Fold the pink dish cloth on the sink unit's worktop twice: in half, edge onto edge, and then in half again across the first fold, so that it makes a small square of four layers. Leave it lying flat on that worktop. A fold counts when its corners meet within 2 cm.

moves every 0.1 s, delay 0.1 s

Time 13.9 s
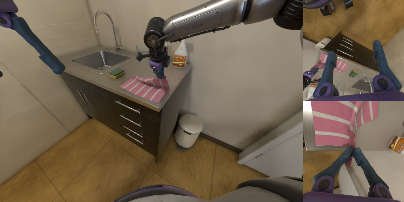C542 R511563370516589542545456578001e573491314 L435524299500600500403500475100e379487246

hold
hold
hold
hold
hold
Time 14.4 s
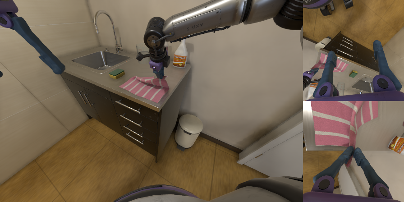C542 R511563370516589542545456578001e573491314 L435524299500600500403500475100e379487246

hold
hold
hold
hold
hold
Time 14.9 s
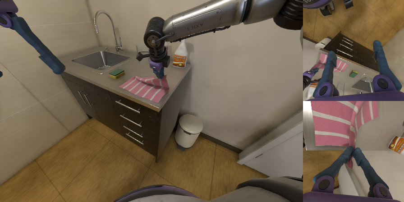C542 R511563370516589542545456578001e573491314 L435524299500600500403500475100e379487246

hold
hold
hold
hold
hold
